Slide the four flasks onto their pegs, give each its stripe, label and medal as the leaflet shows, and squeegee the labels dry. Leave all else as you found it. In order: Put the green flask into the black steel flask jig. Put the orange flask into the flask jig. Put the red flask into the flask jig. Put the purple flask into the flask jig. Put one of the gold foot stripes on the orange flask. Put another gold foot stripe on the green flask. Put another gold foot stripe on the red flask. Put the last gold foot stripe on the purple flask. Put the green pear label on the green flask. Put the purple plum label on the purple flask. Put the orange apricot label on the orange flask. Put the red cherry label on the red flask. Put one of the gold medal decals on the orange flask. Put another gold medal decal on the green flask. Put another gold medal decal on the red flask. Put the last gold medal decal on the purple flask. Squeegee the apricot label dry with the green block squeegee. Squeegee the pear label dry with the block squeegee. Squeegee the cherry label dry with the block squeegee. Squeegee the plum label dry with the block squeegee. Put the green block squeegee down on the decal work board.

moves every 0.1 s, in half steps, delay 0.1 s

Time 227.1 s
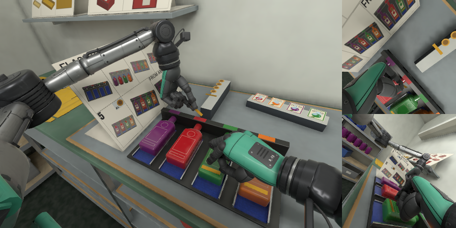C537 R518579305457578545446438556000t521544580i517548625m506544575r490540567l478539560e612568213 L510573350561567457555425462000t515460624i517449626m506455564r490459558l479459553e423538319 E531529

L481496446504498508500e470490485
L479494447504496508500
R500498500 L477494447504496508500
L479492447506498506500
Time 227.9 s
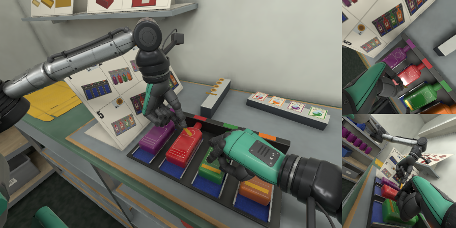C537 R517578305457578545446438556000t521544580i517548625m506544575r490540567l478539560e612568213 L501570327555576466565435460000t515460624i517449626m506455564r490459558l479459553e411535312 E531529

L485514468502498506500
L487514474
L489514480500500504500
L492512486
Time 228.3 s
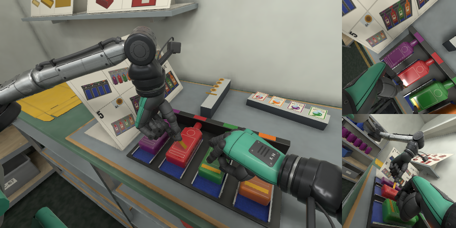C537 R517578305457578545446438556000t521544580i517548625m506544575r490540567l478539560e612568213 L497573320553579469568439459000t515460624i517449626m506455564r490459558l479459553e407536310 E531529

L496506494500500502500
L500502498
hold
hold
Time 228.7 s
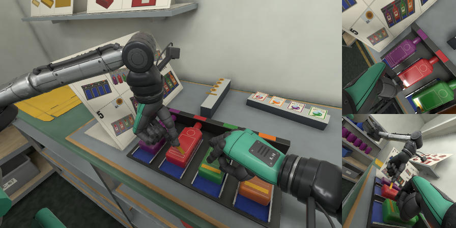C537 R517578305457578545446438556000t521544580i517548625m506544575r490540567l478539560e612568213 L496575318552580469569440459000t515460624i517449626m506455564r490459558l479459553e407536309 E531529

L500502500498498500500
L500504500498494500500
L500506498496492502500
L500506498494492502500
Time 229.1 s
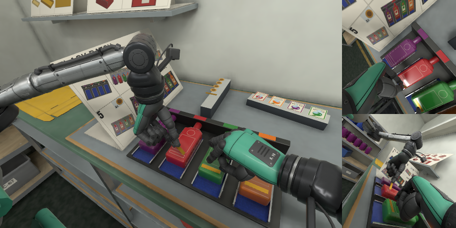C537 R517578305457578545446438556000t521544580i517548625m506544575r490540567l478539560e612568213 L496576318552580469570439461000t515460624i517449626m506455564r490459558l479459553e407536309 E531529

L500508498492492502500
L498508498492490502500
L498508498
L498508500
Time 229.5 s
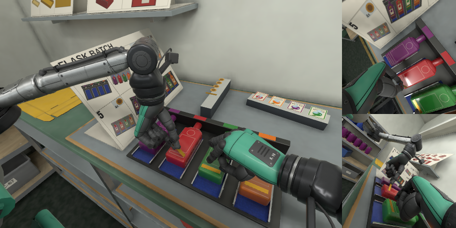C537 R517578305457578545446438556000t521544580i517548625m506544575r490540567l478539560e612568213 L496577317553579469573439470000t515460624i517449626m506455564r490459558l479459553e407537310 E531529

L498508502
L496506502
L496506502
L496506502
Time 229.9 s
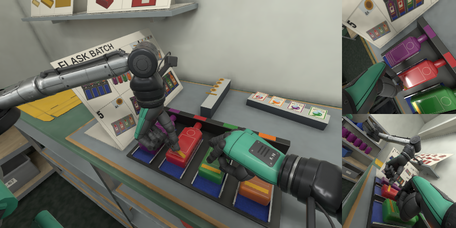C537 R517578305457578545446438556000t521544580i517548625m506544575r490540567l478539560e612568213 L495579318553579469573439470000t515460624i517449626m506455564r490459558l479459553e407537309 E531529

L498506502
L498504502
L498502502
hold
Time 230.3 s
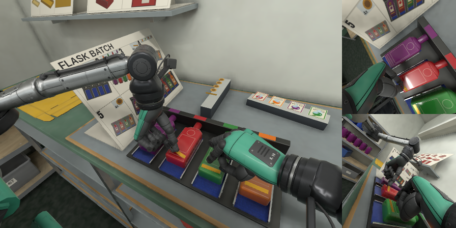C537 R517578305457578545446438556000t521544580i517548625m506544575r490540567l478539560e612568213 L495581318553579469573439470000t515460624i517449626m506455564r490459558l479459553e406538309 E531529

L500500500
hold
hold
R496500502e500492504
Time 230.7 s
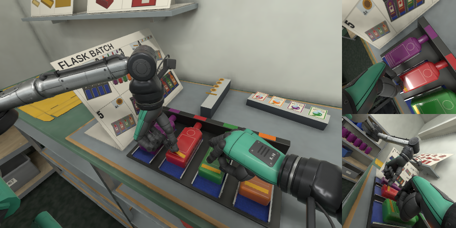C537 R517578305457578545446438556000t521544580i517548625m506544575r490540567l478539560e612568213 L495581318553579469573439470000t515460624i517449626m506455564r490459558l479459553e406538309 E531529

R486498510e497486520
R467498521498496502500e493478546
R449504531498494502500e486470566
R443506533500494500500e482462572
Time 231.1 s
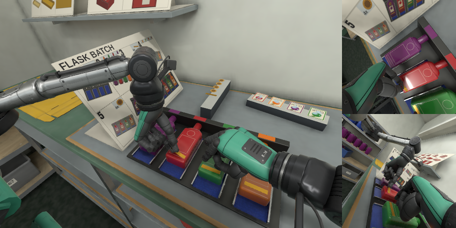C537 R514578308456578544446438556000t521544580i517548625m506544575r490540567l478539560e611566218 L495581319553579469573439470000t515460624i517449626m506455564r490459558l479459553e406538309 E531529

R453506525500494496500e482462560 Lt502493498r499499499l500499499
R472506513500494496500e489474538
R488502504e496488516
R498500500
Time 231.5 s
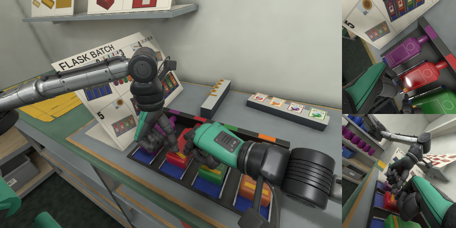C537 R504580313455579541442439554000t521544580i517548625m506544575r490540567l478539560e608559230 L495581318553579469573439470000t515460624i517449625m506455564r490458557l479459552e406538309 E531529

hold
L500500500
hold
R498502500
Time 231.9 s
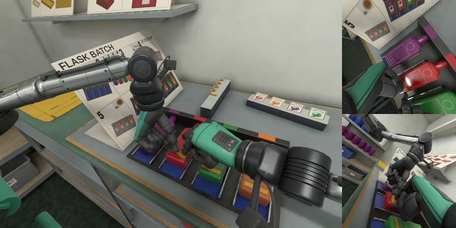C537 R504580313455579541442439554000t521544580i517548625m506544575r490540567l478539560e608558231 L495581318553579469573439470000t515460624i517449625m506455564r490458557l478458552e406538309 E532529

R498504500
R498506500
R498508502
R498508502
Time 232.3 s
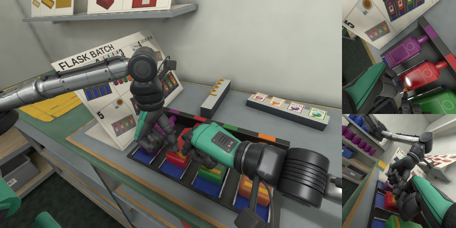C537 R504581313455579541442439553000t521544580i517548625m506544575r490540567l478539560e608559231 L495581318553579469573439470000t515460624i517449625m506455564r490458557l478458552e406538309 E531529

R498506502500502500500
R498506500
hold
hold
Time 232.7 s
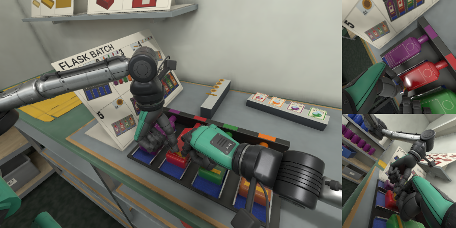C537 R503583314455579542442439554000t521544580i517548625m506544575r490540567l478539560e607561231 L495581318553579469573439470000t515460624i517449625m506455564r490458557l478458552e406538309 E531529

hold
R498502500
R498504502
R498506502
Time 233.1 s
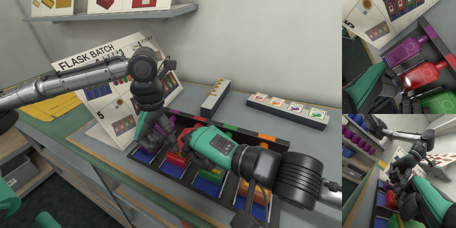C537 R503583314455579542442439554000t521544580i517548625m506544575r490540567l478539560e607561231 L495581318553579469573439470000t515460624i517449625m506455564r490458557l478458552e406538309 E531529

R500508502
R500508502
R500508502500500500500i500499500
hold
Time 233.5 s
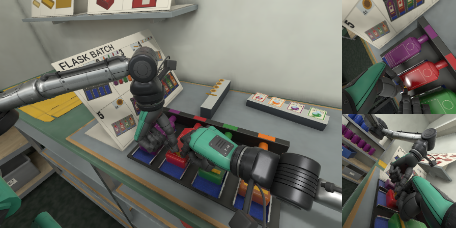C537 R503584314455579542442438554000t521544580i517549625m506544575r490540567l478539560e606562232 L495581319553579469573439470000t515460624i517449625m506455564r490458557l478458552e406538309 E532529

hold
hold
hold
Ri500498499 Lt501496499i501503499
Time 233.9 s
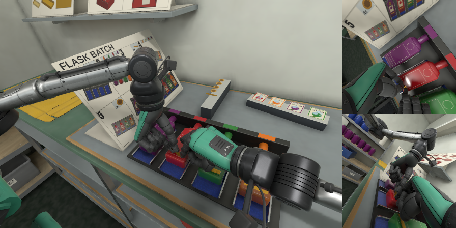C537 R503584314455579542442438553000t521544580i517549625m506544575r490540567l478539560e606562231 L495581318553579469573439470000t515460624i517449625m506455564r490458557l478458552e406538309 E531529

L498498502t501500500i500499500
Ri501497499 L496498502t500501500
L496498502t500501500i499498501
Ri501494498 L496498502t500502500i499496501
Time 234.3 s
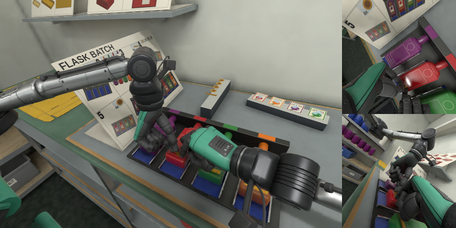C537 R503584314454579542442438553000t521544580i517550625m506544575r490540567l478539560e606562231 L494581319553579469573439470000t515462625i517450625m506455564r490458557l478458552e406538309 E531529

Ri500496499 L494498504t500502500i499495501
L492498504t500504500i499491500m500501504r500501502l500501502
L492498504t500502500i499492499m500500506r500501504l500500503
Ri501494498 L492498504i499492498m500499504l500501504
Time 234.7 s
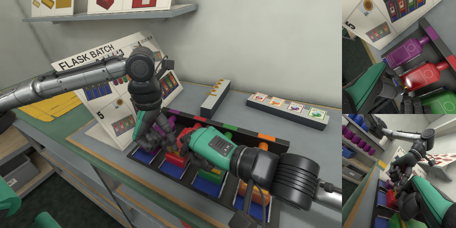C537 R503584314454578542443438553000t521544580i517551625m506544575r490540567l478539560e606562231 L493581319553579469573439470000t515465625i516444626m506456566r490458558l478459553e405538308 E532529

Ri501494498 L494498504m500499504r501502504
Ri501494498 L494498504r501502504
L494500504r500501503l500500502
L494500504i500499501m500500501r500499503l501501503
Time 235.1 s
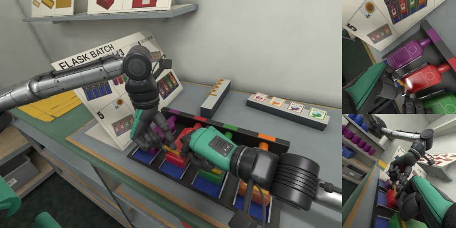C537 R503584314455579542442438553000t521544580i517549625m506544575r490540567l478539560e606562231 L492581320553579469573439470004t515465625i516438624m506455572r491461563l478460556e404538307 E531529

Ri501495498 L496500504m500501501l501501503
L496500502i500500502
Ri501495498 L496500502m500501501
Ri501493498 Li500502501m500500501
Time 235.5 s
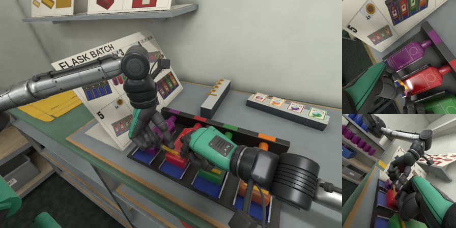C537 R503584314454578542443438553000t521544580i517548625m506544575r490540567l478539560e606562231 L491581321553579469573439470004t515465625i516437626m506456573r490460566l479461559e403538307 E531529

Ri501495498 L498500502i500503500m500500501
Ri501494498 Lm500500501
Ri501496499 Li500502500
Li500502500
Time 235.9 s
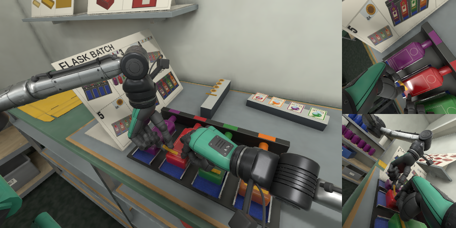C537 R503584315454578542443438553000t521544580i518546624m506544575r490540567l478539560e606562231 L491581321553579469573439470002t515465625i516440626m506456574r490460566l479461559e403538306 E531529

Ri500497499
Li500501499
Ri500498499
hold
